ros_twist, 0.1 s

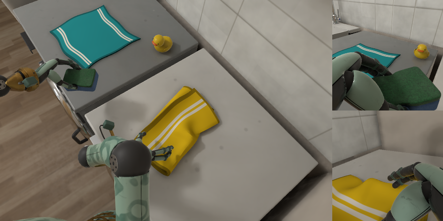R 401 -174 63, 73 -38 -58, -40 -91 9, 81, tips 10 -6 102, 18 90 104, 1 87 106. L 538 101 130, 14 -73 -67, -99 -16 -4, 49, tips 13 -6 104, 18 -68 106, 4 -69 105. Camera 191 -200 710, 44 2 -90, 15 -99 6

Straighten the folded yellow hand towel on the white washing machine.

right_twist: {linear: {x: 0.037, y: -0.013, z: 0.052}, angular: {x: -0.02, y: 0.15, z: 0.64}}
right_gripper: {position: 0.081}
right_thumb: {thumb_x: 0.000, thumb_y: 0.000, thumb_z: 0.000}
right_index: {index_x: 0.000, index_y: 0.000, index_z: 0.000}
right_middle: {middle_x: 0.000, middle_y: 0.000, middle_z: 0.000}
left_twist: {linear: {x: -0.004, y: -0.001, z: 0.002}, angular: {x: 0.00, y: 0.00, z: 0.00}}
left_gripper: {position: 0.035}
left_thumb: {thumb_x: 0.000, thumb_y: 0.000, thumb_z: 0.000}
left_index: {index_x: 0.000, index_y: 0.000, index_z: 0.000}
left_middle: {middle_x: 0.000, middle_y: 0.000, middle_z: 0.000}
